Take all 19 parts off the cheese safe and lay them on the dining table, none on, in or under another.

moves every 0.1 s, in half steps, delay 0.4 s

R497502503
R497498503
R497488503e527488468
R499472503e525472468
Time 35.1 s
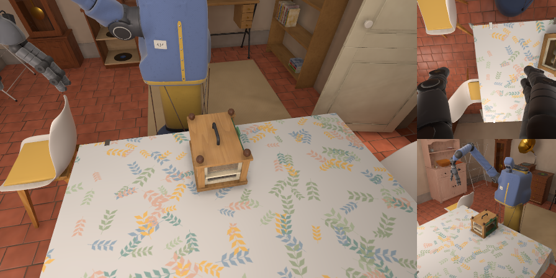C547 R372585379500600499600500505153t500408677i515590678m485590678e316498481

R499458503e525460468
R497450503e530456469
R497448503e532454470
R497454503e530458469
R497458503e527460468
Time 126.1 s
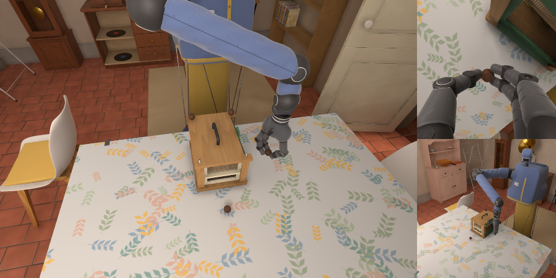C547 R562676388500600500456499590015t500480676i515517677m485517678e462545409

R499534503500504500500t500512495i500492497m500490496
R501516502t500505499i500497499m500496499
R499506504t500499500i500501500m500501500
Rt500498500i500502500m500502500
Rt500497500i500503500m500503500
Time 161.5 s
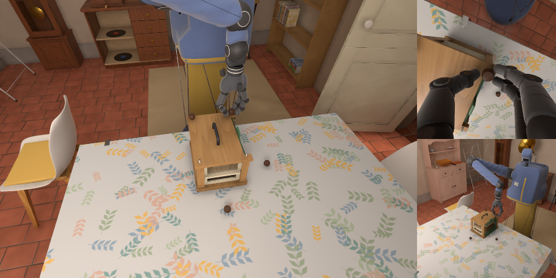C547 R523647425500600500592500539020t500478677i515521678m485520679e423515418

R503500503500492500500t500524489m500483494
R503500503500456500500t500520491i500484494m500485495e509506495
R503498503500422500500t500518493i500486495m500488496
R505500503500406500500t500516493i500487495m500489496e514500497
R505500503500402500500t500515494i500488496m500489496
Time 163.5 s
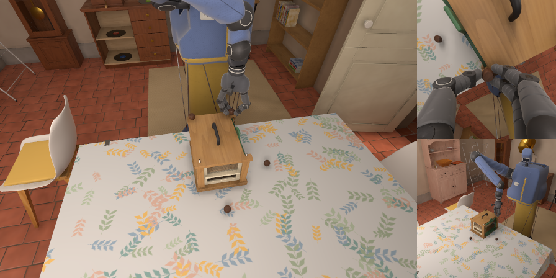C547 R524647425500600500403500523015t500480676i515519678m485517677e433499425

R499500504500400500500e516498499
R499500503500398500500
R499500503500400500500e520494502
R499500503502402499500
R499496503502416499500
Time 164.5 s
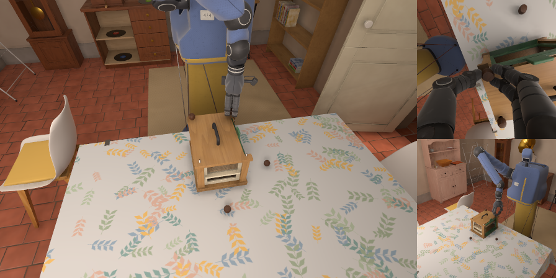C547 R523647426500600500496500400015t500480676i515518678m485517677e439487432

R499498503
R492480503
R482462502500502500500
R453456497500512500500
R422464492500526500500e422500511
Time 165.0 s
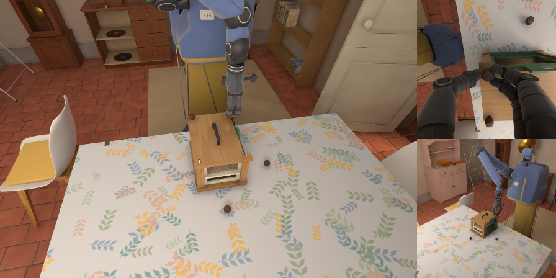C547 R523646426500600500506500400015t500480676i515518678m485517677e439486432

R399472487500550500500i500489496e403508513
R390478486500570500500e395518514
R388486487500586500500e394528512
R392492487501592502500e402532510
R394500487501596502500e410538509
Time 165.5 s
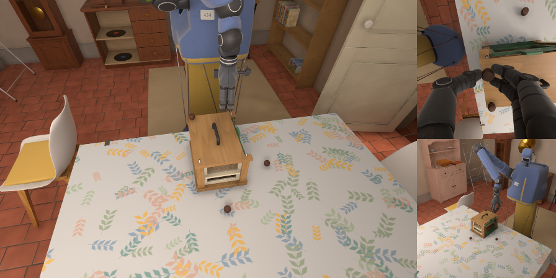C547 R511637424500600500493500400015t500480676i515518678m485517677e420481439

R397506488499594503500
R397514488499594503500
R399520487501594502500e427552508
R399532487501596502500e434554505
R404540490499594504500e442560498
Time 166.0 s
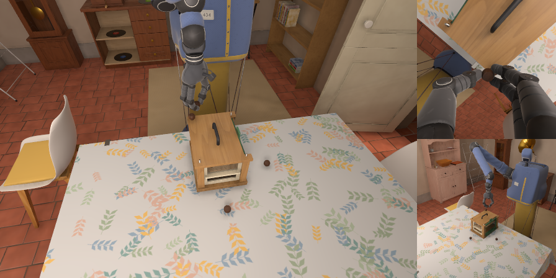C547 R482635420501600500423501436015t500480676i515518678m485517677e389486448

R408554491499596504500e447568492
R417564490499594503500e456570487
R427574489499594503500e466572480
R437582494499594503500e476576472
R448594496499594503500
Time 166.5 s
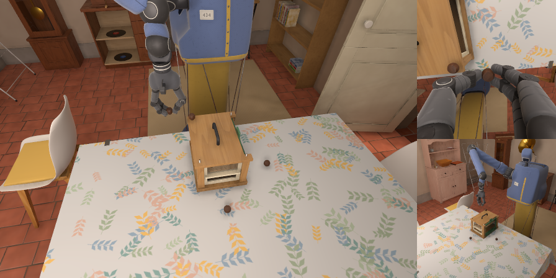C547 R452644416501600500404501526015t500480676i515518678m485517677e365499456

R457600497499588503500
R470608497499574503500
R480608498498556501500
R491594503498532501500e506594456
R497574503498514501500e497598467
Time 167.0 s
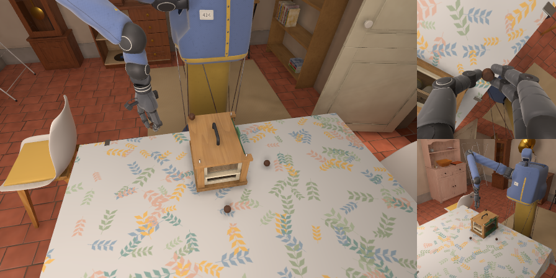C547 R436667413500600501457499590015t500480676i515518678m485517677e353518454

R501552504e503578472
R501534502t500510496i500492497m500494498e509554476
R503516503497500499500t500503499i500497499m500498499e509538482
R503506503t500499500i500501500m500501500e506530487
Rt500498500i500502500m500502500e513518483
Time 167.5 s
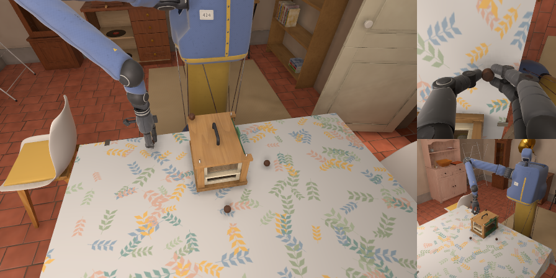C547 R432688413500600501484499599015t500480676i515518678m485517677e349540449

Rt500497500i500503500m500503500
Rt500496500i500504500m500504500
Rt500492500i500508500m500509500
Rt500493500
hold
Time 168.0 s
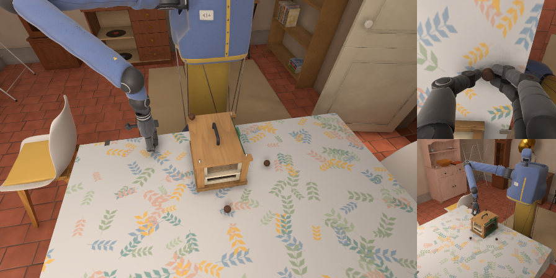C547 R433691413500600500484500599021t500477676i515521678m485520678e347544450

Rm500503500
Ri500501500
Re515516482
R501498502e513522483
Re513520483
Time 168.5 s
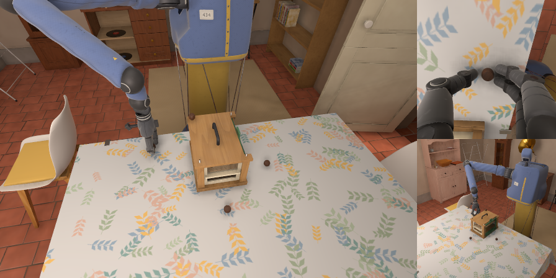C547 R433692413500600500484500599037t500469676i515529678m485529678e347544450

hold
hold
hold
R501476504e511508488
R503450503500504500500e505498496
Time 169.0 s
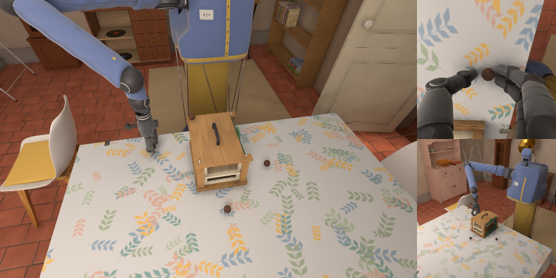C547 R433691413500600500484500599038t500469676i515529678m485530678e346547451

R513424506500520500500
R525412506501540502500
R537412504501560502500
R542424505501576502500e540466468
R542436507501584502500e543468465
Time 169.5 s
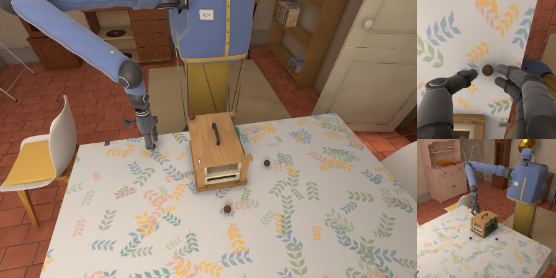C547 R434680413501600500493501600038t500469676i515529678m485530678e343545454

R547438508500586500500e545472464
R547440509502586499500e545474464
R549442509502586499500e547474463
R551444508501586502500
R553444508501584502500
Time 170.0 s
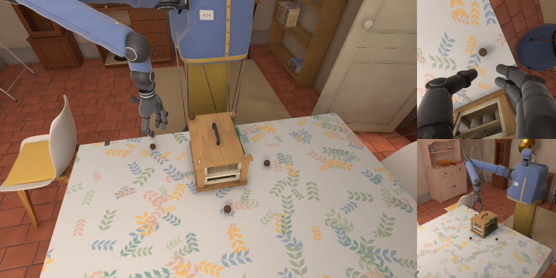C547 R445661414500600499560501580038t500469676i515529678m485530678e348535452

R553446508500584500500e551478462
R554448509500586500500e551476464
R556450511502584499500e555476463
R558450510502584499500e555482463
R562450509500582500500e564466464
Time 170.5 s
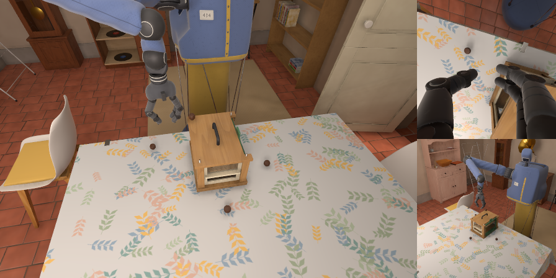C547 R458646416500600499599500514038t500469676i515529678m485530678e357527447

R571452510500576500500e572462463
R571462512500562500500e571472461
R560486509500538500500e563496460
R539510508500518500500e545514464
R516524505e526526470
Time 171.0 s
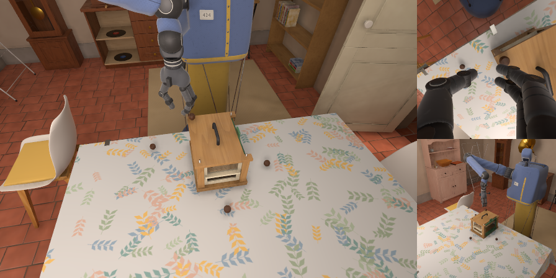C547 R472634417500600500587500450038t500469676i515529678m485530678e370516441

R504524505e513528477
R501516504e513522481
hold
hold
hold
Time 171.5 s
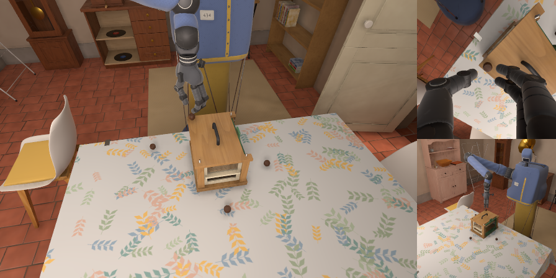C547 R481635419499600500576500435038t500469676i515529678m485530678e378515436

hold
R503502503
hold
hold
hold
R505500503
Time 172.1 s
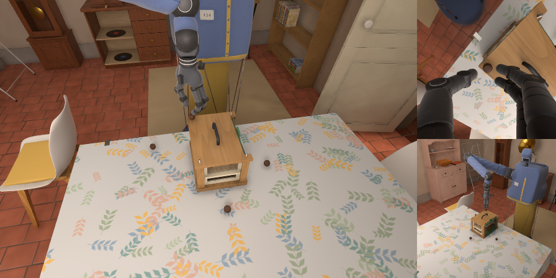C547 R481636419500600500576500435038t500469676i515529678m485530678e378515436

hold
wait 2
R503522501
R503546501t500503500i500496500m500497500
R502554499t500511500i500488500m500489500
R503544501t500511500m500489500
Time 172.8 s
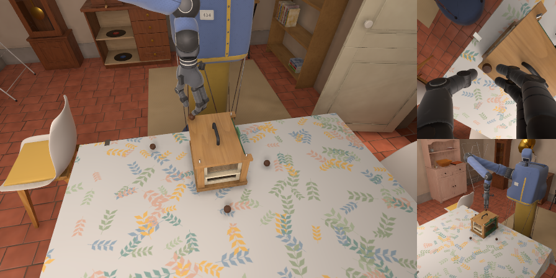C547 R481636418500600500576500435038t500469676i515529678m485530678e379515435

R501526504499500498500t500511500i500489500m500489500
Rt500503499i500498499m500498499
Rt500504498i500500499
Rt500507497i500495498m500495498
Rt500509497i500493498m500493498
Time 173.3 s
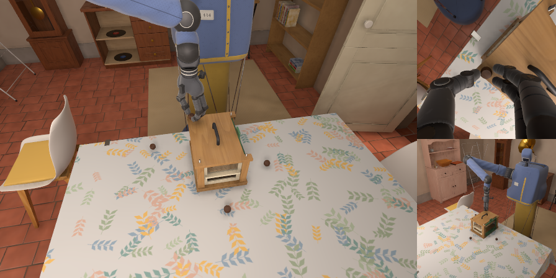C547 R481647418500600500576500435019t500478677i515518678m485520678e380522432

Rt500510497m500493498
R503498501500480500500t500511497e516502491
R503498501500442500500t500512496i500494498m500493498
R503498501500414500500t500512496i500493498m500492498
R503500501500404500500t500513496m500491498e518500490
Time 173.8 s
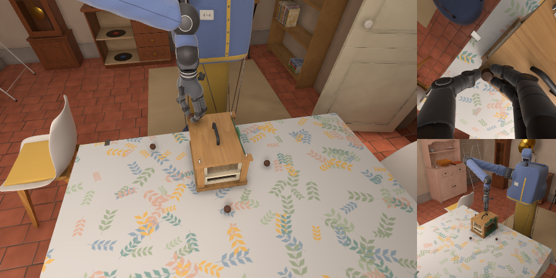C547 R481647418500600500576500435018t500478676i515517677m485519677e379523432

R502500499500402500500
R502498499500402500500t500514495i500491497m500490497
R502500499500402500500t500515494e513506489
R504500499500402500500
R504498501500404500500t500516494i500489496m500488496e518498490
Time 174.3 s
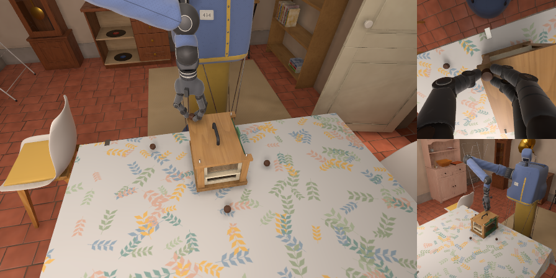C547 R481647418500600500600500500017t500479677i515517678m485519678e380519433

R504500501500402500500
R504500501500402500500t500517493i500488496m500487495e518498490
R504498501500402500500
R504498501500402500500t500519492i500487495m500486494e520500489
R504500501500402500500
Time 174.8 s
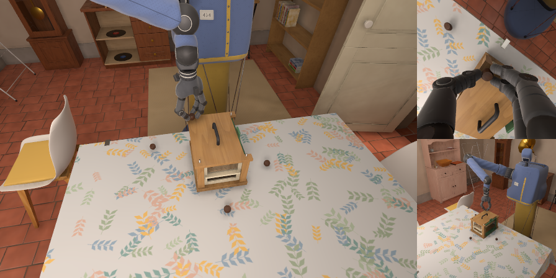C547 R481647417500600500563500577016t500479677i515517678m485519678e381517433

R505498503499402498500t500520492i500486494m500484494e520500489
R505498503499402498500
R505498503500400500500t500521491i500484494m500483494e521498489
R505498503500400500500
R505498503500398500500t500522490i500483493m500481492e521498489
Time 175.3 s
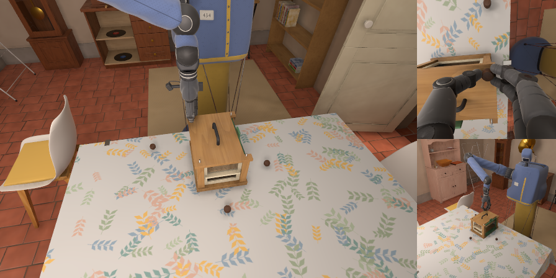C547 R481647417500600500472500596016t500480676i515517678m485519678e383514434

R503498503499400498500
R503498503499400498500t500523489i500482493m500480492e520498491
R503498503500400500500
R503498503500400500500t500525488i500481492m500479491
R503498503499400498500e518502490
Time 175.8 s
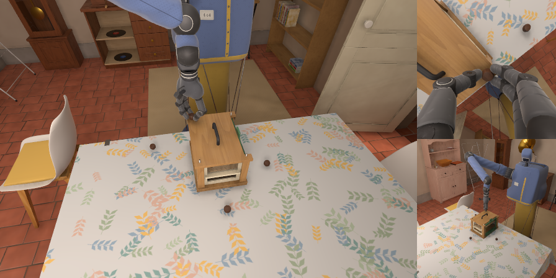C547 R482647417500600500410500543015t500480676i515517678m485519678e385510434

R503498503499400498500
R503498503500400500500t500527487i500480492m500478491
R503498501500400500500e524498490
R503498501500400500500t500528486i500480491m500477490
R503498501499408498500t500517493i500488495m500486495
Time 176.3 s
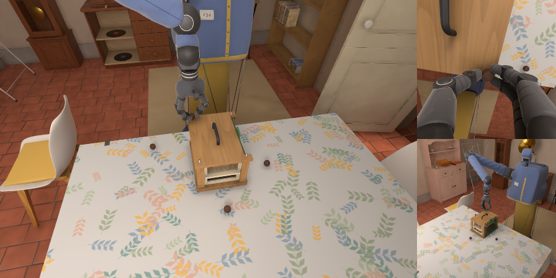C547 R482647418500600500411500454015t500480676i515516677m485519678e387506435

R503498501499432498500t500503499i500498499m500498499e494542481
R503498501500456500500t500499500i500502500m500501500
R503500501500480500500t500498500i500503500m500503500
Rt500498499i500504500m500504500
Rt500496499i500508500m500506500
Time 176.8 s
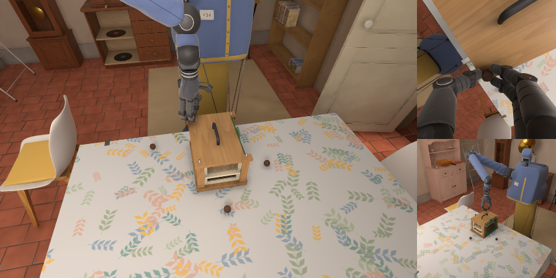C547 R482647418500600500476500403017t500478677i515517678m485520678e387506436

R501500504t500495499
Rt500497500i500505500
hold
R501498504
hold
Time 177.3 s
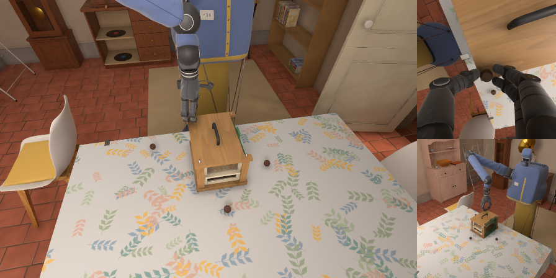C547 R482647418500600500481500402029t500473676i515524677m485525678e386507435

hold
hold
R501500502500540500500
R501500502500580500500
R503502501500596500500e508530480
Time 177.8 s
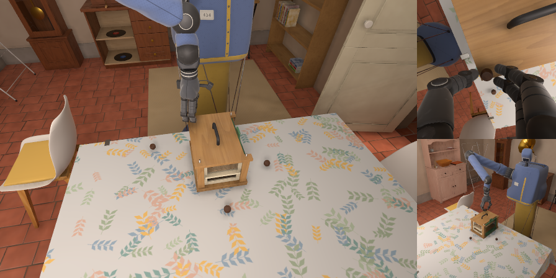C547 R482647418500600500481500402032t500472676i515526678m485526678e386507435

R503500501501598502500
R503500503501598502500
R503500503500598500500e509526484
R503500501498598501500
R503500501498598501500
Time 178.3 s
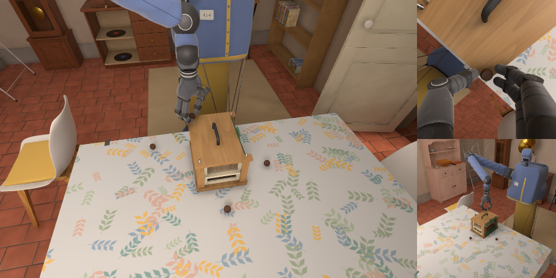C547 R481647417500600500420500439032t500472676i515526678m485526678e384510435

R501502502500596500500e507528483
R501502502500598500500
R501500504501598502500
R501500504501596502500e511524484
R501500502498598501500
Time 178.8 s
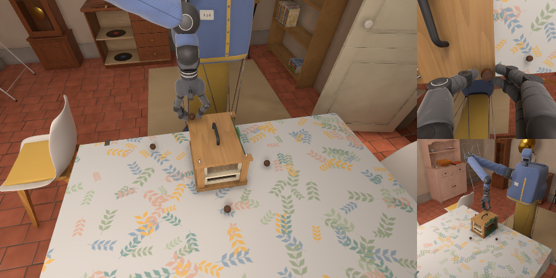C547 R481647417500600500403500525032t500472676i515526678m485526678e383513434

R503500503498598501500
R501500504500598500500e509526484
R501500504501598502500
R501500504501598502500
R501502504500598500500e506528485
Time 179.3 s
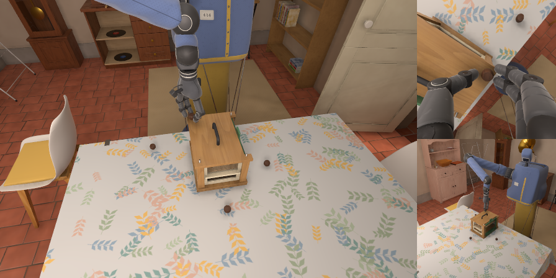C547 R481647417500600500458500591032t500472676i515526678m485526678e381517433

R501500504498598501500
R499500504498598501500e508520487
R501500504500598500500
R501500504500596500500e508524487
R501502504500598500500
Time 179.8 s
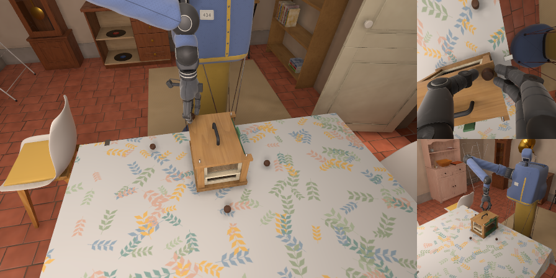C547 R481647417500600500537500593032t500472676i515526678m485526678e380520433

R504500505500598500500e510522486
R504500505500598500500
R504500505501598502500
R502500506501596502500e512520485
R501500504500596500500
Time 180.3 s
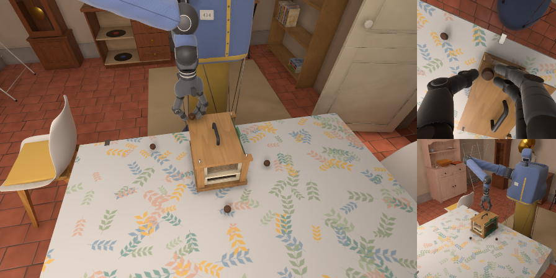C547 R481647417501600500598500520032t500472676i515526678m485526678e378523432

R504500505498598501500e508522487
R504502505500594500500t500503500i500497500m500496500
R503500503500574500500t500511500i500489500m500489500e511516488
R503500503500550500500t500511500m500489500
R503500503500526500500t500506498i500496499m500495499
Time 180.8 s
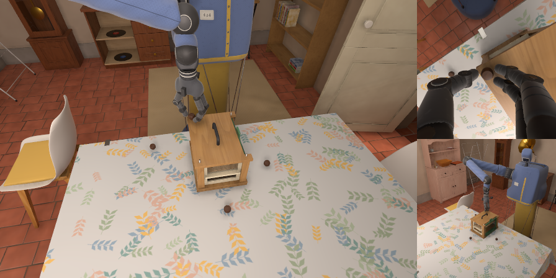C547 R481647418500600500577500436032t500472676i515526678m485526678e378525432

R503500503t500514493i500491496m500491496
Rt500524488i500483492m500484492
Rt500526487i500481492m500483492
R503498503498492501500t500527488i500479492m500482493
R503498503500460500500
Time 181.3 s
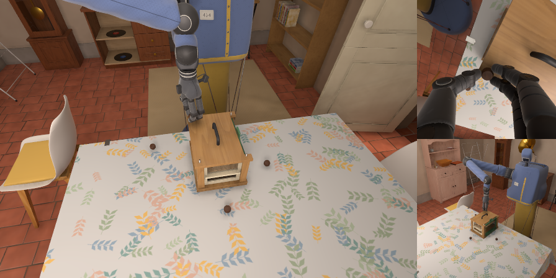C547 R481647418500600500553500415017t500479676i515519677m485518677e377526432

R504498501500424500500t500526488
R504498501500406500500e518500490
R504498501500400500500
R504498501500400500500
R504498501500402500500e518500490
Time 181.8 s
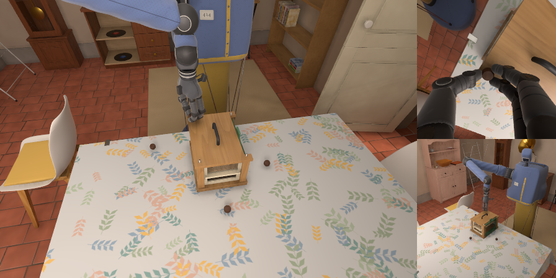C547 R480647418500600500579500439015t500480676i515519677m485516677e377526432

R504498501500402500500
R504498501500400500500
R504498501500400500500e518500490
R504498501500400500500
R505498503498402501500
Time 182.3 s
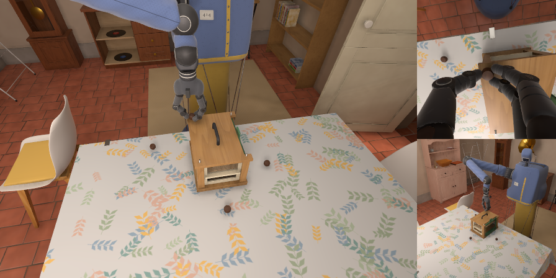C547 R481647417500600500599500515015t500480676i515519677m485516677e378523432

R505498503500402500500e517500488
R505498503500402500500
R505498503500402500500e520498489
R503498503500402500500i500478490
R503498503498402501500e518498490
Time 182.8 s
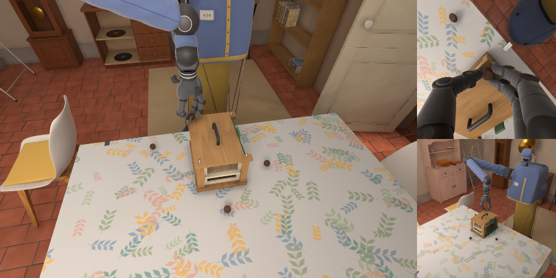C547 R481647417500600500549500587015t500480675i515519678m485516677e380521432

R503498503497402499500
R503498503499402498500e518500490
R503498503500404500500
R503498503500404500500
R504498505500402500500e516500491
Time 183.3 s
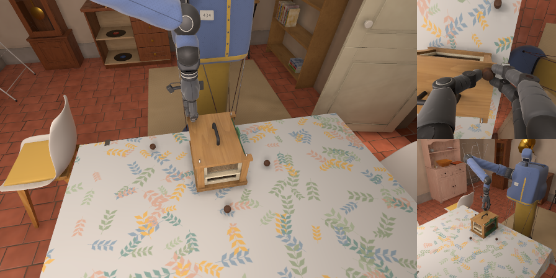C547 R482647417500600500453500588015t500481675i515519677m485517677e382517433

R501498504499402498500
R501496504499402498500e515500493
R501496504500404500500
R501498504500402500500e518498490
R501498504499404498500
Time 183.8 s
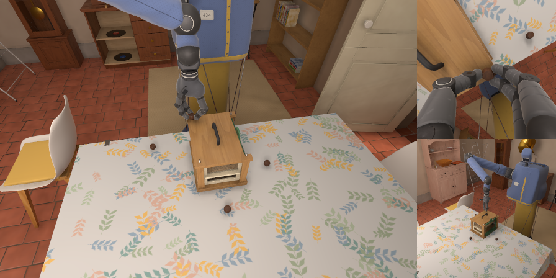C547 R482647418500600500402500519015t500481675i515519677m485517677e383514433

R501496504499402498500e515500493
R501496502500402500500
R501498502500402500500
R501498502499406498500t500519492i500483494m500487495e512504492
R501496502499424498500t500507497i500494498m500495498
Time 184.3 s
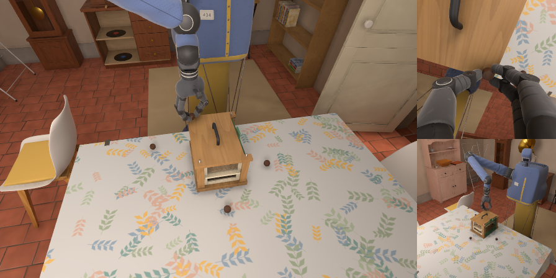C547 R481647418500600500424500436015t500481676i515519677m485517677e384510434

R503498501500448500500t500499500i500501500m500501500
R503498503500474500500t500498500i500502500m500502500
Rt500498500i500503500m500503500
Rt500497500i500504500m500504500
Rt500495500i500504500m500507500
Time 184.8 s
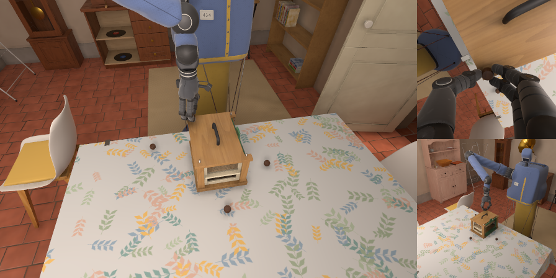C547 R481647418500600500480500402019t500478676i515521678m485518677e385508435

Rt500496500
R503500503501512502500i500502500
R503500503501548502500e515518482
R505500503500582500500
R503500501500596500500e507526483
